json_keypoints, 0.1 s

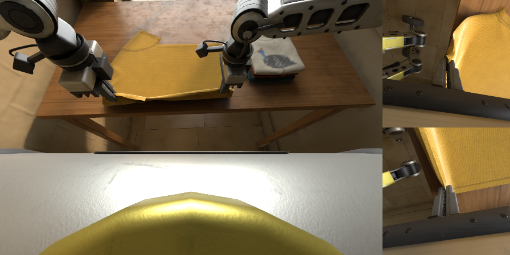R 379 -109 860, 0 0 -100, 100 4 0, 3. L 313 221 917, 0 0 -100, 100 4 0, 4. Base. Head 0 69. Camera 96 0 1230, 36 0 -93, 0 -100 0
{"right": {"points": [378.8, -109.5, 980.1, 367.4, -109.8, 860.1, 390.4, -108.9, 860.1]}, "left": {"points": [312.4, 221.4, 1036.8, 324.7, 222.0, 916.8, 300.3, 220.9, 916.8]}, "base": [0.0, 0.0, 0.000], "head": [0.000, 1.201]}

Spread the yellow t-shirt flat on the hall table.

{"right": {"points": [394.6, -107.7, 983.8, 378.7, -108.9, 864.4, 399.7, -108.2, 863.4]}, "left": {"points": [346.9, 222.5, 1050.7, 354.7, 223.0, 930.2, 329.0, 222.0, 931.3]}}
